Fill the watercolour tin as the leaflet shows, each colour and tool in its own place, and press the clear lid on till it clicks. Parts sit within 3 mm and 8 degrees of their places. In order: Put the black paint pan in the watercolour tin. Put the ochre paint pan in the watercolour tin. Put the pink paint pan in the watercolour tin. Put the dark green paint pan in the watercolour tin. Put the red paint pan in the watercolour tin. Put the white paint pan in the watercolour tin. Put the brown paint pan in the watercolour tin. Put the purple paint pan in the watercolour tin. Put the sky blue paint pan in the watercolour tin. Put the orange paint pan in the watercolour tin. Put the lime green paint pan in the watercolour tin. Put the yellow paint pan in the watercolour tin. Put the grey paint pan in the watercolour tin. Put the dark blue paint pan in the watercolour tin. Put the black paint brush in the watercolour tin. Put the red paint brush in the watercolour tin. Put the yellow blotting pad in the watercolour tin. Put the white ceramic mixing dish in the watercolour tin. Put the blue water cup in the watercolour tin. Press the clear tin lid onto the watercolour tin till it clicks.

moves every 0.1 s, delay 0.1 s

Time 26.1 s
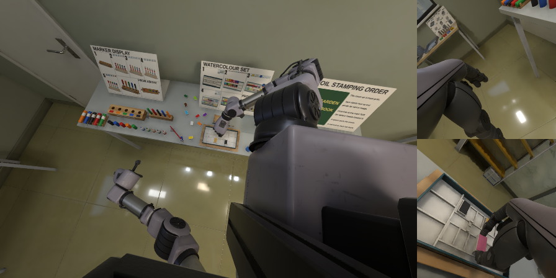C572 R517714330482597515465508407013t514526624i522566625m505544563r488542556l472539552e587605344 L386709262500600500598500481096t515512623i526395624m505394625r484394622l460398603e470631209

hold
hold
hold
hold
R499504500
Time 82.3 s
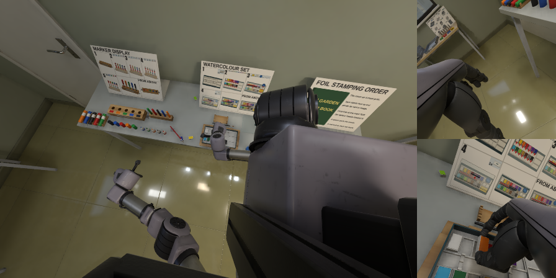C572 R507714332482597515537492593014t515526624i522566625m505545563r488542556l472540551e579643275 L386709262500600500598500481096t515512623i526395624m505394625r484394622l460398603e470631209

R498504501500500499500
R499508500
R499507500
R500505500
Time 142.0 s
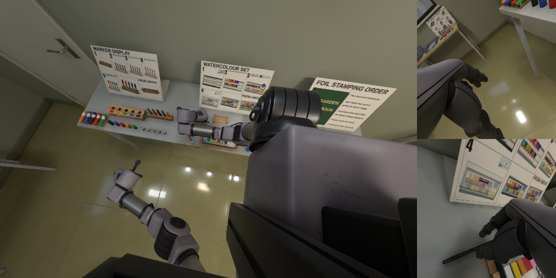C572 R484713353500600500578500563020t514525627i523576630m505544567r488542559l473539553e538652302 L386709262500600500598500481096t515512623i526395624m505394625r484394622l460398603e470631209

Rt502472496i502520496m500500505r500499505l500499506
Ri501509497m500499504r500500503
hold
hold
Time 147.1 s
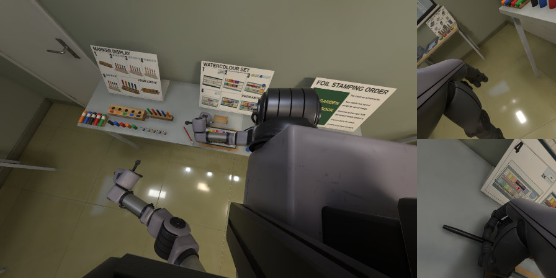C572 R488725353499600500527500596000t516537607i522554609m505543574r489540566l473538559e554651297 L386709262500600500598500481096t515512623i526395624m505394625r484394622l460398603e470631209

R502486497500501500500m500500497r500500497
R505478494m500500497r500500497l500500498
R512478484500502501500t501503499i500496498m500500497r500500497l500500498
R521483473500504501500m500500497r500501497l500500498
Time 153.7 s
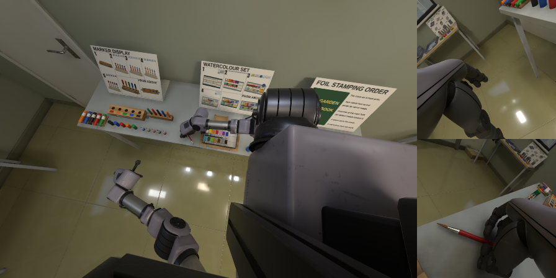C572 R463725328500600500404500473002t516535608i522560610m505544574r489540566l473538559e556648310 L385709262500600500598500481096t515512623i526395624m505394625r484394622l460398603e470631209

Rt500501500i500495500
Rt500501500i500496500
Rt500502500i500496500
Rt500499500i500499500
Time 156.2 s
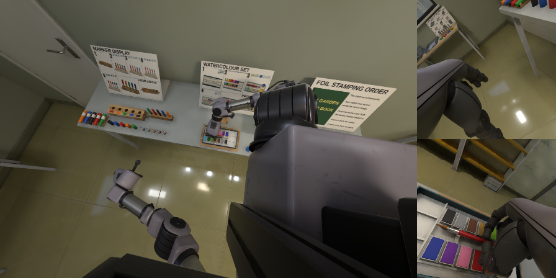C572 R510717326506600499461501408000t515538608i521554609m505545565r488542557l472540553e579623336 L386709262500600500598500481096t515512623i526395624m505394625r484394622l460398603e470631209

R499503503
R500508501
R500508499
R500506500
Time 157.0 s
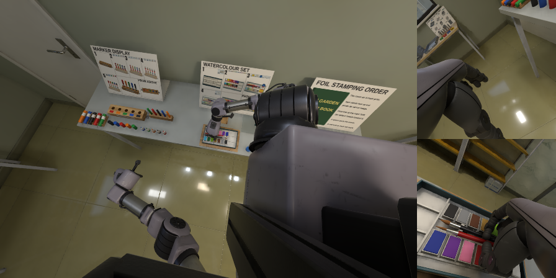C572 R510720327506600498462501407000t515537608i522554609m505545565r488542557l472540553e577626335 L386709262500600500598500481096t515512623i526395624m505394625r484394622l460398603e470631209

Rt500499500i500502501
Rt500497500i500504501
Rt500498500i500504501
Ri500505501
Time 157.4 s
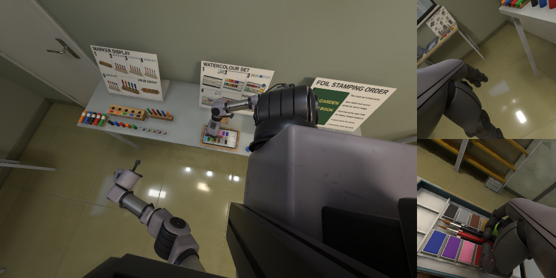C572 R510720327506600498462501407001t515535608i522556609m505545565r488542557l472540553e577626334 L386709262500600500598500481096t515512623i526395624m505394625r484394622l460398603e470631209

hold
Ri500503502
hold
Ri500502502
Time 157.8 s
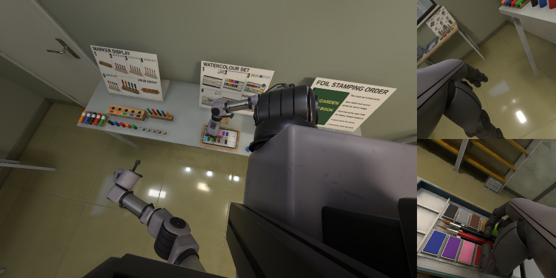C572 R510720327506600498462501408003t515534608i522559609m505545565r488542557l472540553e577626334 L386709262500600500598500481096t515512623i526395624m505394625r484394622l460398603e470631209

hold
hold
hold
hold
R500491500
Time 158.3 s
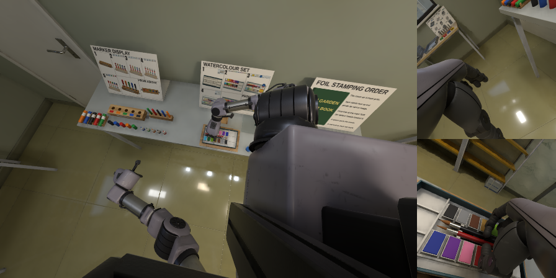C572 R510720326506600498462501408003t515534608i522559609m505545565r488542557l472540553e577626335 L386709262500600500598500481096t515512623i526395624m505394625r484394622l460398603e470631209

R500483500i500501502
R501486501i500499500m500499503r500499503l500499502
Ri500499499m500499505r500499505l500499504
Rm500499507r500499506l500498505
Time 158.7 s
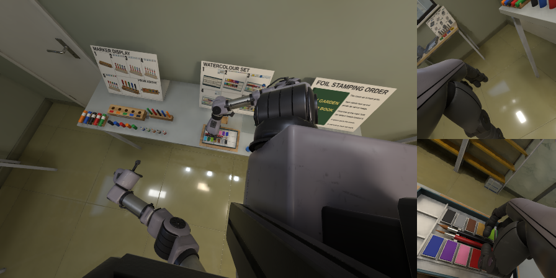C572 R510715327506600499462501407003t515534608i522560611m505545565r488541558l472539553e578621339 L386709263500600500598500481096t515512623i526395624m505394625r484394622l460398603e470631209

Rm500500506r500499505l500499504
Rm500500504l500499503 B499500499
Rr500500502 B494504493
Rm500500501 B485511481
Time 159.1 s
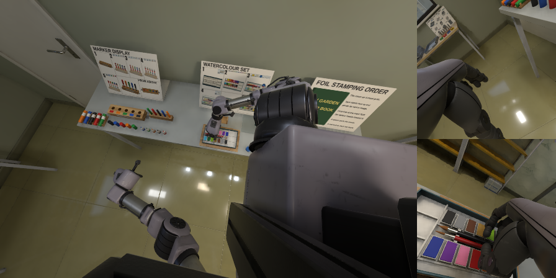C572 R510715327506600498462501408002t515534608i522559610m505544573r489540565l473538559e579621339 L386709263500600500598500481096t515512623i526395624m505394625r484394622l460398603e470631209

B474520467
B465527454
B458533444
R501501499 B454537439
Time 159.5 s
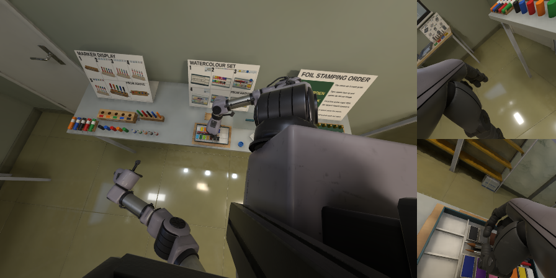C572 R513713325506600498460501408002t515534608i522559610m505544574r489540566l473537559e582619336 L387707264500600500598500479096t515512623i526395624m505394625r484394622l460398603e470630208

B451540435
B453539437
B457536442
B462531449
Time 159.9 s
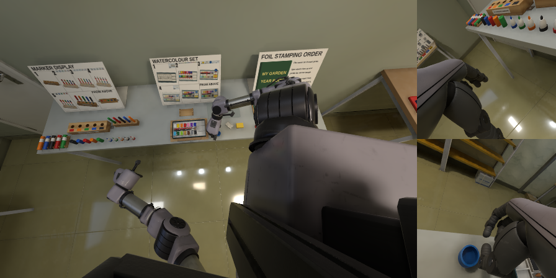C572 R517715323506600498459501409002t515534608i522559610m505544574r489540566l473537559e585621333 L391709262500600500598500479096t515512623i526395624m505394625r484394622l460398603e473631206

B469524458
B478517470
B488509484
hold
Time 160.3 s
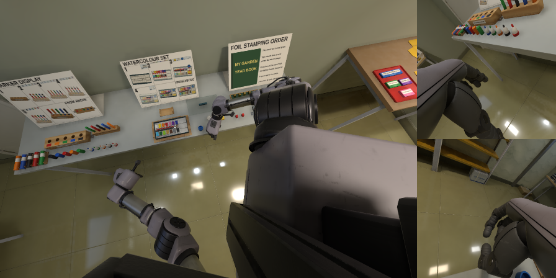C572 R513714329506600498460501408002t515534608i522559610m505544574r489540566l473537559e581619340 L388708267500600500598500479096t515512623i526395624m505394625r484394622l460398603e470630212

hold
hold
hold
hold
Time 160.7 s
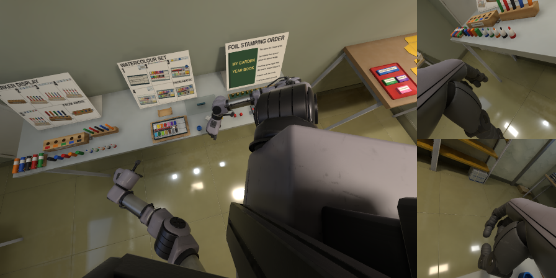C571 R514712326506600499462501408002t515534608i522559610m505544574r489540566l473537559e583618338 L390706262500600500598500481096t515512623i526395624m505394625r484394622l460398603e474628208

hold
hold
Rt500499501i500502502
Rt500493507i501511510
Rt500479515i502527516
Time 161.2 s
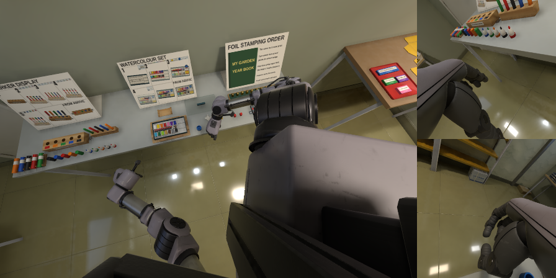C572 R514712326506600498462501408004t515533609i522561612m505544574r489540566l473537559e583618338 L390706262500600500598500481096t515512623i526395624m505394625r484394622l460398603e474628208

Rt500463514i503537512
Rt500464506i503531503
Rt500476500i501517498
Rt500489498
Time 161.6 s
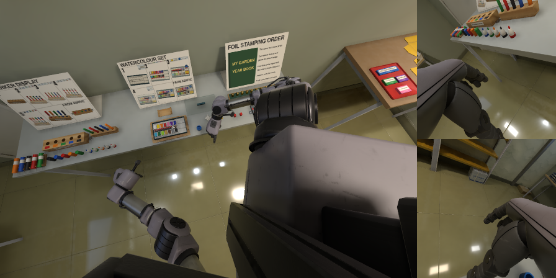C572 R514712326506600498462501408063t515495624i525601626m505544574r489540566l473537559e583618338 L390706262500600500598500481096t515512623i526395624m505394625r484394622l460398603e474628208

hold
hold
R501500505500510500500t500508501i500497501
R503499510500521500500t500511502i499493501
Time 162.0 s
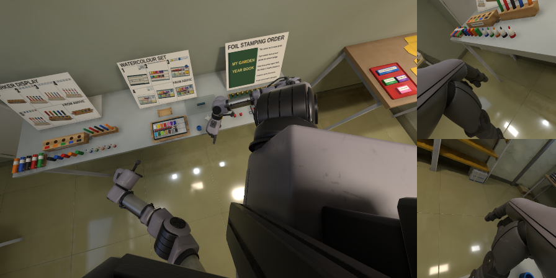C572 R514712326506600498460501408071t515488623i526605625m505544574r489540566l473537559e583618338 L390706262500600500598500481096t515512623i526395624m505394625r484394622l460398603e474628208

R504499514500528501500t500513501i499491501
R504499515501532501500t500512500i499490500
R505499516501534501500t500511500i499491500
R505499516501534501500t500511500i499490500
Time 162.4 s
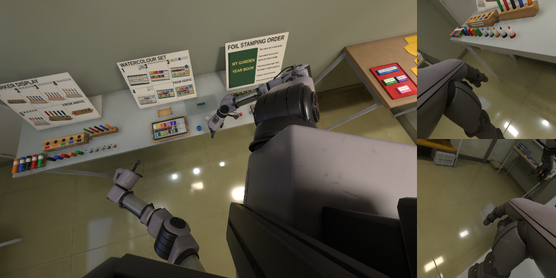C572 R516712332505600497425501434048t515505624i525592626m505544574r489540566l473537559e587608343 L390706262500600500598500481096t515512623i526395624m505394625r484394622l460398603e474628208

R504499516501534501500i499490500
R504499515501533501500t500506500i499490500
R504499514501532501500i500496500
R504499514501530501500i500496500
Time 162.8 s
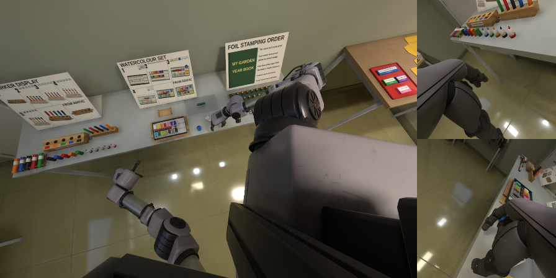C572 R517711339502600496403501477032t515514624i523580626m505544574r489540566l473537559e594604340 L390706262500600500598500481096t515512623i526395624m505394625r484394622l460398603e474628208

R503500512501527501500t500501500i500497500
R502500511502525501500i500495499
R503500510502524500500t500499500i500499500
R503500510501524500500t500501500
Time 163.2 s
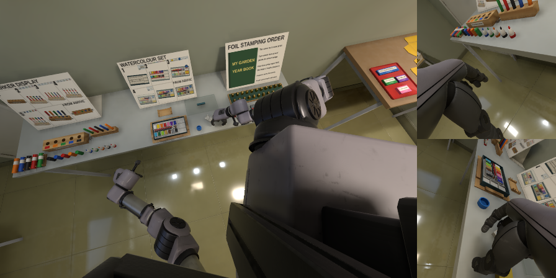C572 R519711344501600496401501516029t515516624i523576625m505544574r489540566l473537559e601608330 L390706262500600500598500481096t515512623i526395624m505394625r484394622l460398603e474628208

R503501511501525501500t500501500i500501500
R502501512501527501500t500501500
R502500513501530500500
R502499514501532500500
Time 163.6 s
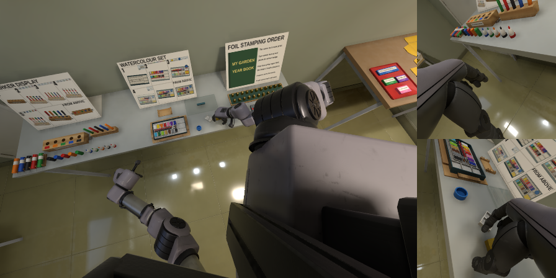C572 R520711349499600498415501552029t515516624i523577626m505544574r489540566l473537559e602610326 L390706262500600500598500481096t515512623i526395624m505394625r484394622l460398603e474628208

R504499515501534500500
R504499516501535499500
R503499516501534499500
R503499515501533499500
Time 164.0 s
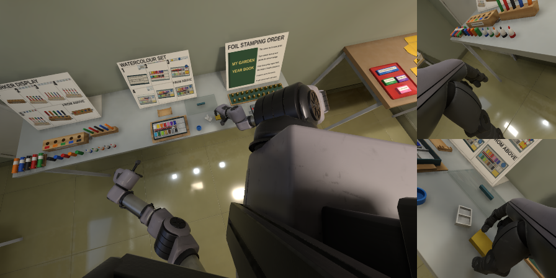C572 R522710356499600499451500587029t515516624i523577625m505544574r489540566l473537559e601616321 L390706262500600500598500481096t515512623i526395624m505394625r484394622l460398603e474628208

R503499513500529499500
R503499509500522499500
R502500505500512499500
R500500502500504499500
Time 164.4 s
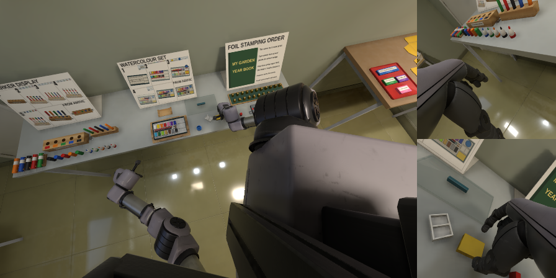C572 R523710361499600500486500599029t515516624i523577625m505544574r489540566l473537559e597622318 L390706262500600500598500481096t515512623i526395624m505394625r484394622l460398603e474629208

hold
R500500500
R500502500
R498509499500502499500
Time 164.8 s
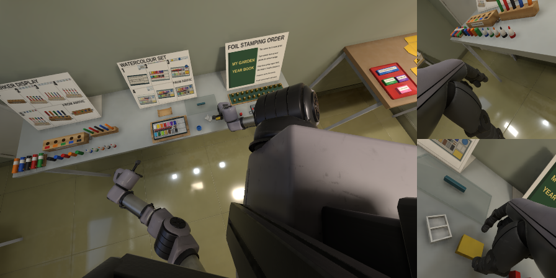C572 R523710361500600500488500599029t515516624i523577625m505544574r489540566l473537559e596623318 L390706262500600500598500481096t515512623i526395624m505394625r484394622l460398603e474628208

R495516498500503500500
R496516498500502500500
R499511499
R500506500
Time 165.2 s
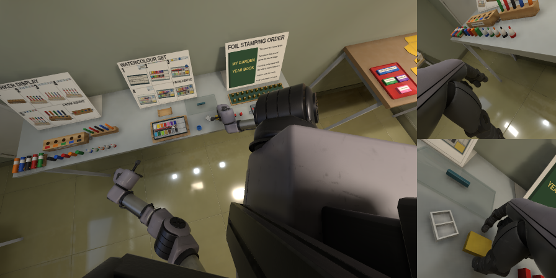C572 R522716361500600500491500600029t515516624i523577625m505544574r489540566l473537559e593628314 L390706262500600500598500481096t515512623i526395624m505394625r484394622l460398603e474629208

R500503500
hold
hold
Rt500502500i500498500
Rt500505500i500495500
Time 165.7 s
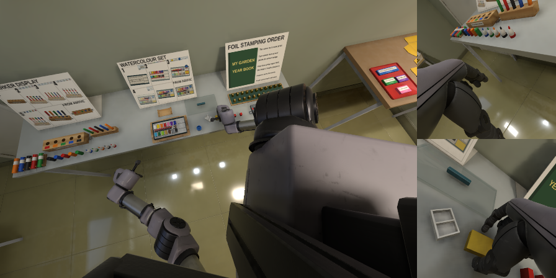C572 R522717361500600500491500600029t515516624i523577625m505544574r489540566l473537559e592629313 L390706262500600500598500481096t515512623i526395624m505394625r484394622l460398603e474628208

Rt500509500i499492500
Rt500510500i499490500
Rt500503499i500497499
Rt501506498i500493498m500500497r500500497l500500498
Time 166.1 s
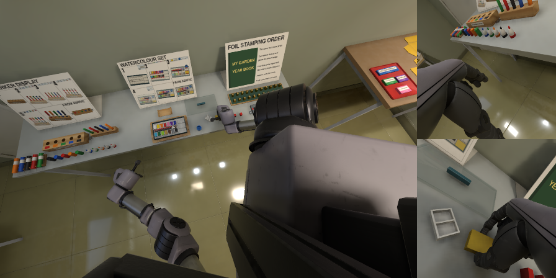C572 R522717361500600500491500600017t515524625i522569626m505544574r489540566l473537559e592629313 L390706262500600500598500481096t515512623i526395624m505394625r484394622l460398603e474628208

Rt501507498
Rt501508499m500500497r500500497l500500497
Ri500493499m500500497r500500497
Rm500500497l500500498
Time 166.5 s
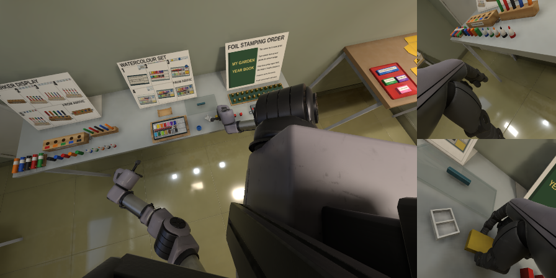C572 R522717361500600500491500600017t515525624i522569625m505544571r489540562l473537557e592629313 L390706262500600500598500481096t515512623i526395624m505394625r484394622l460398603e474628208

Ri499492498m500500497r500500497l500500498
Rm500500497r500501497l500500498
hold
R499500500t501508498m500500497r500501498l500501498
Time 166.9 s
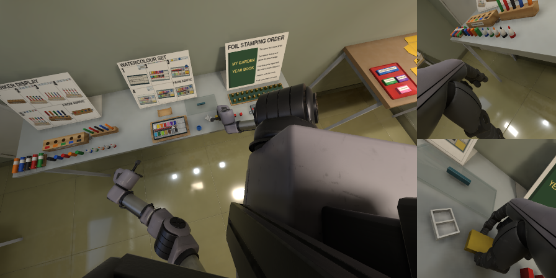C572 R522717361500600500491500600017t515524624i522568625m505544567r488541559l473537554e592629313 L390706262500600500598500481096t515512623i526395624m505394625r484394622l460398603e474628208

hold
Rm500501497r500501498l500501498
hold
hold
R496484499499501500500r500501499l500501499
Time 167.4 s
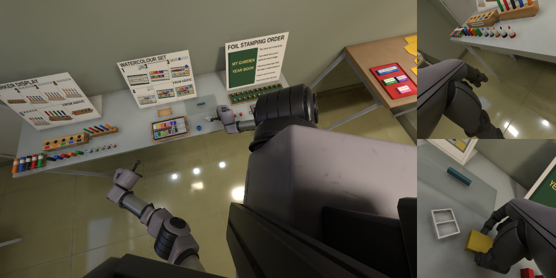C572 R521717361500600500491500600017t514524624i522568625m505545563r488542556l473539552e592629313 L390706262500600500598500481096t515512623i526395624m505394625r484394622l460398603e474628208

R490470497498501499500
R475471491496500499500
R459480484494500498500
R449490480493501498500
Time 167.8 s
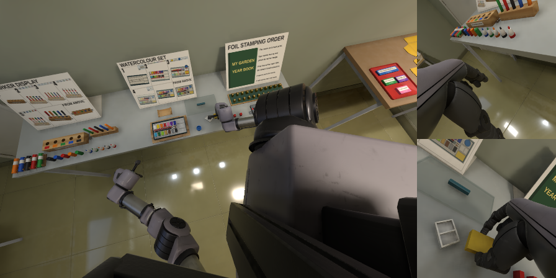C571 R517708359501600497491503600017t514524624i522568625m505545563r488543555l472539551e592627316 L390706262500600500598500481096t515512623i526395624m505394625r484394622l460398603e474628208

R447497480494501498500
R448500481494501498500
R449500481494501498500
R449500481494501498500
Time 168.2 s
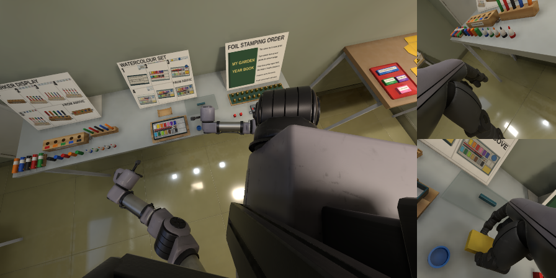C572 R494705350504599487493513599017t514524624i522568625m505545563r488543555l472539551e572642307 L390706262500600500598500481096t515512623i526395624m505394625r484394622l460398603e474628208

R448500481494500499500
R448501481494500499500
R451503482494501498500
R460508484495501499500
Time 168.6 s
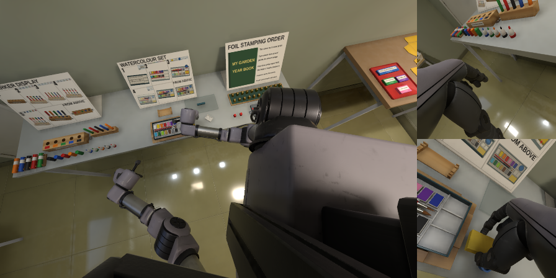C572 R472705341506597478494522597017t514524624i522568625m505545563r488543555l472539551e548650298 L390706262500600500598500481096t515512623i526395624m505394625r484394622l460398603e474629208

R470512488496501499500
R485509494
R495503499499500500500
R500500500
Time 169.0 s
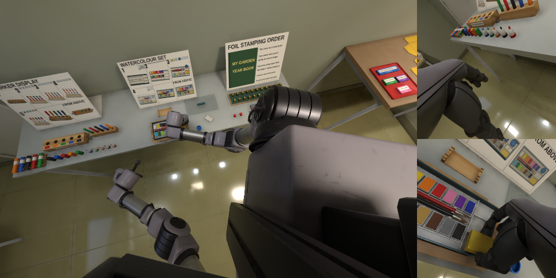C572 R459709336508596472496528596017t514524624i522568625m505545563r488543555l472539551e532650294 L390706262500600500598500481096t515512623i526395624m505394625r484394622l460398603e474629208

R501500500500500501500
R500500500t502508499l500501500
hold
hold
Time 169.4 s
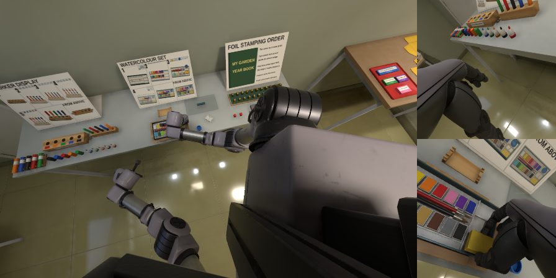C572 R459709336507596472496529596017t514524624i522568625m505545563r488543555l472540551e532650294 L390706262500600500598500481096t515512623i526395624m505394625r484394622l460398603e474628208

R501503501
R502507501500499500500
R502507501
R502506500
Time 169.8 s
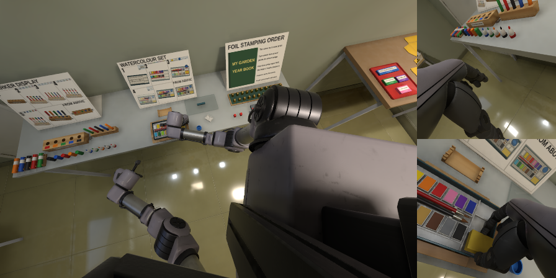C572 R459711336507596472495529596017t515524624i522568625m505545563r488543555l472540551e533650294 L390706262500600500598500481096t515512623i526395624m505394625r484394622l460398603e474628208

R502505500501500500500
R501506499502500501500
R500505499504500501500
R499504499506500501500t501506499i499494499
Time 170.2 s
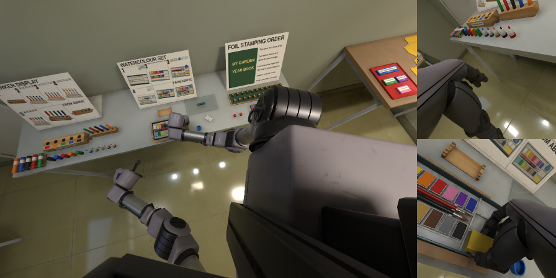C572 R460713336507596473495527596017t515524624i522568625m505545563r488543555l472540551e533650294 L390706262500600500598500481096t515512623i526395624m505394625r484394622l460398603e474628208

R499502499t501502500i500498500
Rt501500500i500501500
Ri500501500
Rt501500500i500501500
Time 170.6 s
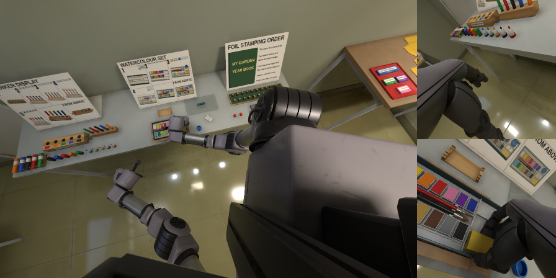C572 R459714336506597478494522597019t514523625i522569625m505545563r488543555l472540551e533650292 L390706262500600500598500481096t515512623i526395624m505394625r484394622l460398603e474628208

Rt500499500i500502500
Rt500497500i500504500
Rt501496500
Rt501496500i500501500
hold
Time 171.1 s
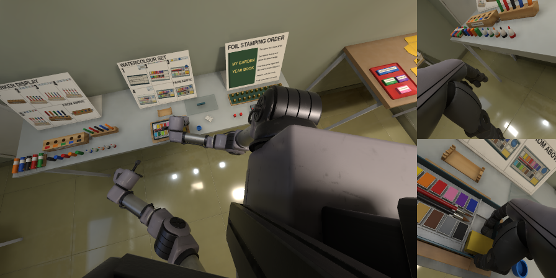C572 R459714336506597478494522597022t514521624i523573625m505545563r488543555l472540551e534650292 L390706262500600500598500481096t515512623i526395624m505394625r484394622l460398603e474628208

Rt501497500
R500497499
R500494499
R500495500m500499502r500499502l500499502
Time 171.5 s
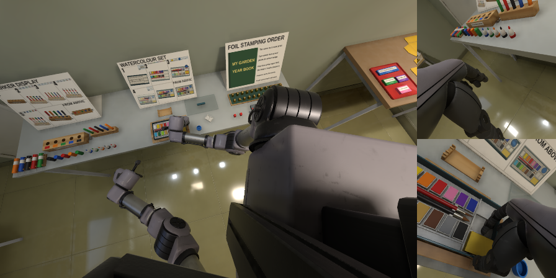C572 R459713336506597478495522597026t515518624i523572625m505545563r488543555l472540551e534650292 L390706262500600500598500481096t515512623i526395624m505394625r484394622l460398603e474629208

Rt499501500i500501500m500499506r500498506l501498505
Rr500497507l501498506
Ri500501500m500500506r500498506l500499505
R501498501i500501500m500500506r500499505l500499503
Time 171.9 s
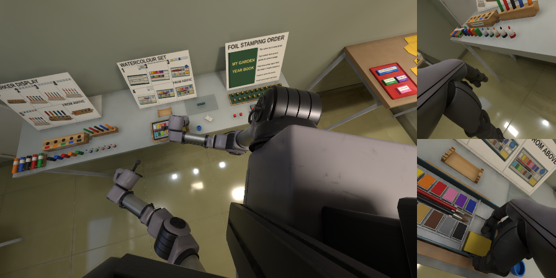C572 R459712336506597478495522597025t515518624i523573625m505544568r489541561l473538555e534650292 L390706262500600500598500481096t515512623i526395624m505394625r484394622l460398603e474628208

R508492504502504501500l500500502
R519487509504509501500t500498500i500503500m500500503
R534490515506515501500l500500501
R545496521508520501500
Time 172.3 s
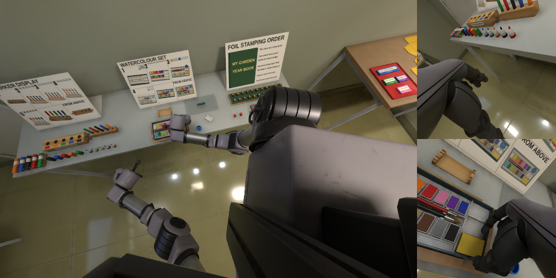C572 R463709338504598481501519598026t515518624i523574625m505544574r489540565l473538559e538651292 L390706262500600500598500481096t515512623i526395624m505394625r484394622l460398603e474628208

R551500524509523500500
R551501524509524499500
R550501524509523498500
R549502523509523497500
